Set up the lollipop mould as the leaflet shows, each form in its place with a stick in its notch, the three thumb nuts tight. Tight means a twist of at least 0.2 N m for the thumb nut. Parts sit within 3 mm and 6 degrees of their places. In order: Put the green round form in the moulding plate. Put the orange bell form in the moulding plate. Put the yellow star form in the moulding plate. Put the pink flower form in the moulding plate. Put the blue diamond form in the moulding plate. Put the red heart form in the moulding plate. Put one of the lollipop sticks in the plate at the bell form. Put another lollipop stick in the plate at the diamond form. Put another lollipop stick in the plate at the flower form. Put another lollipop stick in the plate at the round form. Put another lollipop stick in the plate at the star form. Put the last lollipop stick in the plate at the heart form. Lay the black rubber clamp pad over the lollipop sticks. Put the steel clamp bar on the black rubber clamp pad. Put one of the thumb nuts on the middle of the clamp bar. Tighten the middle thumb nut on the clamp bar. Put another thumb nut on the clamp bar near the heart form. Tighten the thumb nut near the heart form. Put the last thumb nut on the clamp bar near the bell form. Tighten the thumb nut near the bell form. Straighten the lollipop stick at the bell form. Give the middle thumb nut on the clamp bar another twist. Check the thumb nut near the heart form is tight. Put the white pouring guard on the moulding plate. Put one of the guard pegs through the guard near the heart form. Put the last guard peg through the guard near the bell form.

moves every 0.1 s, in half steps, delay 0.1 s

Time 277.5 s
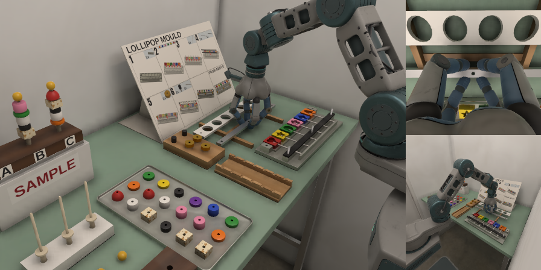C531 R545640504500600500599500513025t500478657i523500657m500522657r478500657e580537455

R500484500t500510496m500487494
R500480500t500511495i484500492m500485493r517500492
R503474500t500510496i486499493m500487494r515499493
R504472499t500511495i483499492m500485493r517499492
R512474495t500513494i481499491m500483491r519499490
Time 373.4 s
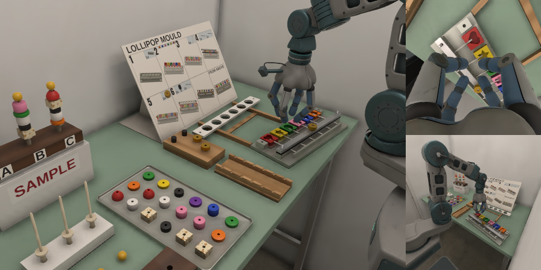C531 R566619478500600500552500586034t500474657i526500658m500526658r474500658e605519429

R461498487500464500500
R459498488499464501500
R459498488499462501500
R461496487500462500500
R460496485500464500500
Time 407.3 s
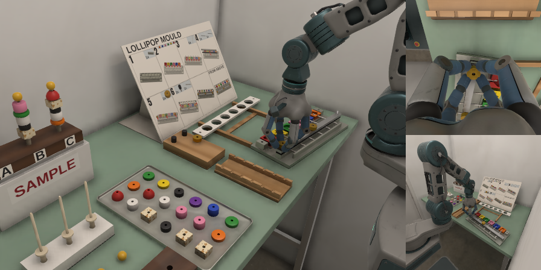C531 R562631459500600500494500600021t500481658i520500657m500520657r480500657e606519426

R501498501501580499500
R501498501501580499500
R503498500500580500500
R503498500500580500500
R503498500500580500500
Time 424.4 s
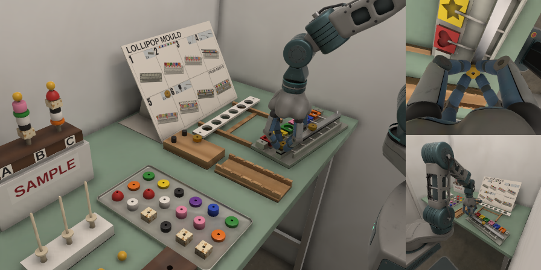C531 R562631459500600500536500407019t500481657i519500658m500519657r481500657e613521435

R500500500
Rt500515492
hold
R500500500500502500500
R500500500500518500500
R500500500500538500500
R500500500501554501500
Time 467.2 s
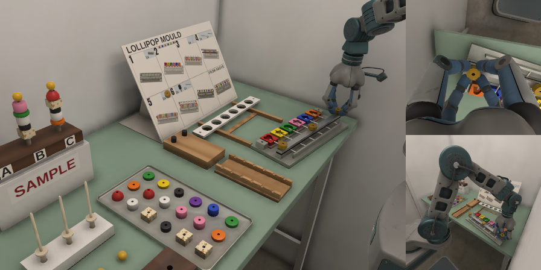C531 R619631514500600500401500485022t500480657i520500657m500521657r479500657e633526456

R500502500500580500500i487502494m498486493r516502492
R500502500500580500500i487502494m498486493r516502492
R500502500500580500500i487502494m498486493r516502492
R501502501500582500500i487502494m498485493r516502492
R501502501500582500500i487502494m498485493r516502492
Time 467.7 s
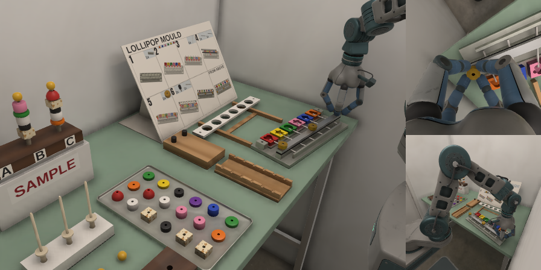C531 R619631514500600501413500549022t500480657i520500657m500521657r479500657e631525456

R503500500500580500500i487502494m498486493r516502492
R503500500500580500500i487502494m498486493r516502492
R503502500500582500500i487502493m498485493r516502491
R503502500500582500500i487502493m498485493r516502491
R503500500500580500500i487502493m498485493r516502492
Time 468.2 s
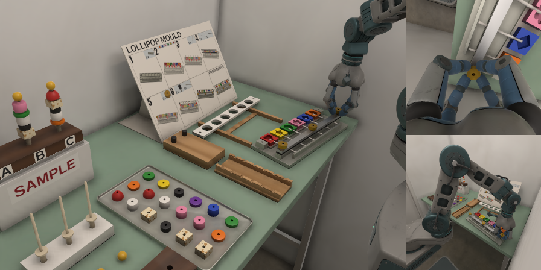C531 R619631514500600501478499598022t500480657i520500657m500521657r480500657e627525455

R503500500500580500500i486502493m498485493r516502492
R503500500500580500500i486502494m498485493r516502492
R503500500500582500500i486502494m498485493r516502492
R503500500500582500500i486502494m498485493r516502492
R503500500500580500500i486502493m498485492r516502492
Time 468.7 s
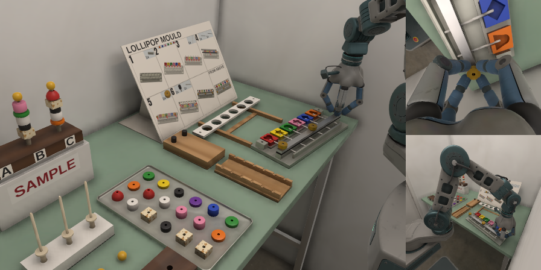C531 R619631514500600500550500586022t500480657i520500657m500521657r480500657e624525455

R503500500500580500500i486502493m498485492r516502492
R504500499500580500500i486502493m498485493r516502492
R504500499500582500500i486502493m498485493r515502492e497502503
R501500499499582499500i486502493m498485493r516502492
R501500499499580499500i486502493m498485493r516502492
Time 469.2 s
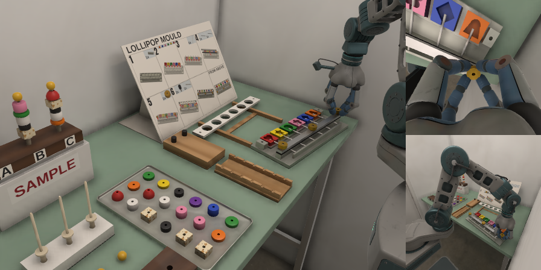C531 R619631514500600500596500529022t500480657i520500657m500521657r480500656e622525455

R501500499500578500500i486502493m498485493r516502492
R503500497500570500500i486502493m498485493r515502493
R503500497500562500500i486502493m498485493r515502493
R501500499500548500500i486502493m498485493r516502492
R501500499500536500500i486502493m498485493r516502492
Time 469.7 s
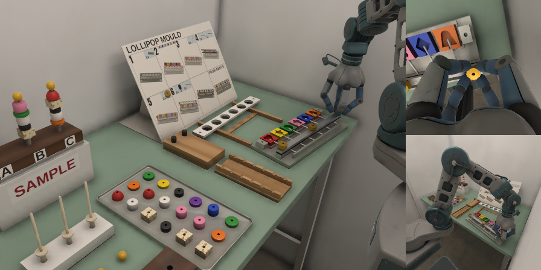C531 R619631514500600500595500470022t500480657i520500657m500521657r480500657e620525454

R503500497499520499500i486502493m498485493r516502492
Ri486502493m498485493r516502492
Ri486502493m498485493r516502492
Ri486502493m498485493r516502492
Rt500507497i490501495m498489495r512501494
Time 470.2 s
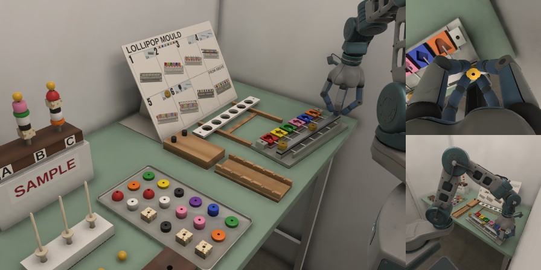C531 R619631514500600500589500454023t500479657i521500657m500521657r479500657e619526454

Rt500502499i496500498m499496498r504500498
Rt500499500i501500500m500501500r499500500
Rt500497500i503500500m500503500r497500500
Rt500495500i505500500m500505500r495500500
Rt500493500i506500500m500507500r493500500
Rt500494499m500504500r496500500
R499500501t500497500m500502501
hold
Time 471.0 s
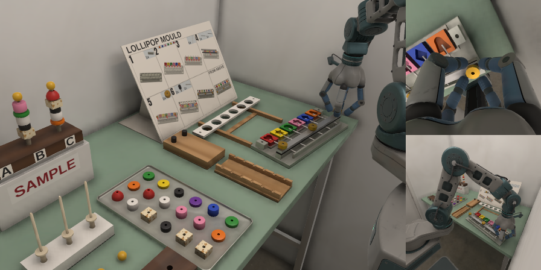C531 R619631514500600500589500454037t500472657i527500657m500528657r473500657e619526454

Rt500501500
Rt500501500
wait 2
R500500500500480500500
R500500500500460500500
R500500500500446500500
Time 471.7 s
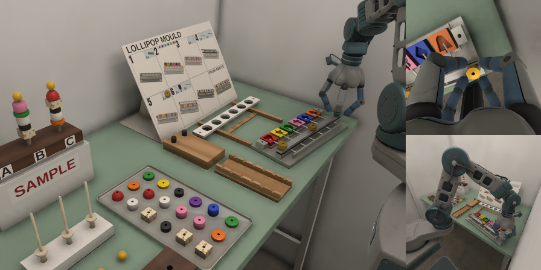C531 R619631514500600500595500468037t500472657i528500657m500528658r472500657e620526455

R501500499500434500500
R500500500500420500500
R500500500499410501500
R500500500499402501500
R501500499500394500500
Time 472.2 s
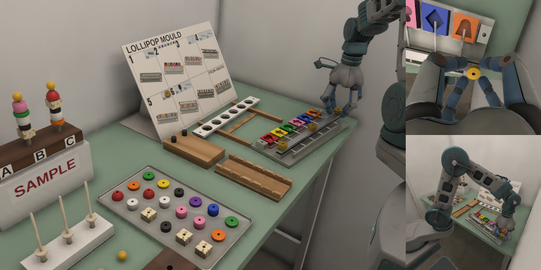C531 R619631514500600500591500542037t500472657i528500657m500528658r472500657e622525455

R501500499500390500500
R500500500500390500500e523500501
R500500500500390500500
R500498500500390500500
R499498501499390501500
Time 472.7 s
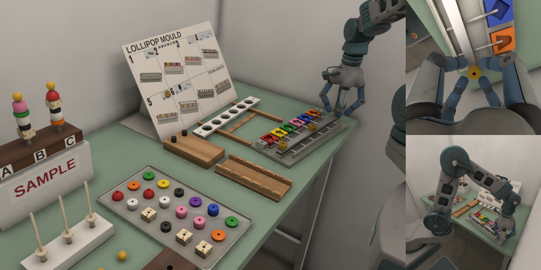C531 R619631514500600500522500598037t500472657i528500657m500528658r472500657e626525455

R500500500499390501500
R503502500500392500500
R500500500500392500500
R497500500500390500500
R500500500500390500500
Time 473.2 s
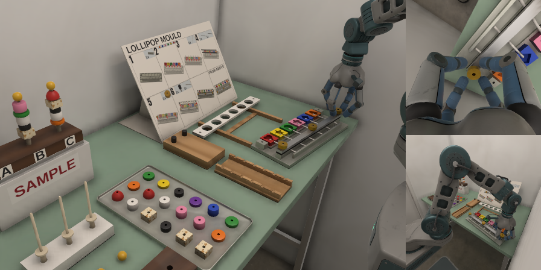C531 R619631514500600500428500569037t500472657i528500657m500528658r472500657e630525456

R501500499500390500500
R500498500500390500500
R500500500500394500500
R500500500500400500500
R500500500500412500500
